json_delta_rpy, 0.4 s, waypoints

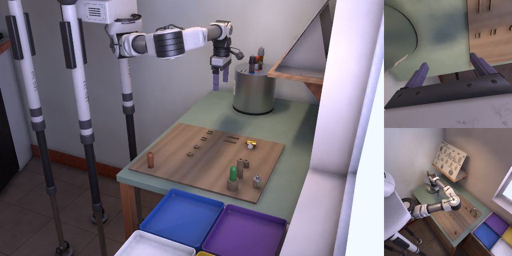R 581 165 179, 0 1 -100, 0 -100 -1, 100. Base. Camera 1095 -1257 741, -37 81 -46, 91 41 0

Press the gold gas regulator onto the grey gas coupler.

{"arm": {"position": {"x": 32.1, "y": -79.9, "z": -51.0}, "rotation": {"roll": -0.4, "pitch": -0.2, "yaw": 0.1}}, "base": {"forward": 0.0, "left": 0.1, "turn_left": 0.0}}
